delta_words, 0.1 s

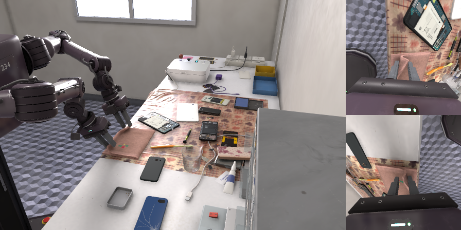R -256 632 904, 46 88 13, -87 42 26, 24. L -214 632 1055, 40 91 -13, 87 -42 -26, 24. Camera 670, -1 49 87, 100 1 0

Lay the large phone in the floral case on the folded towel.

R left 4 up 18 away 1 tipaway 0 L left 6 up 18 away 2 tipaway 0
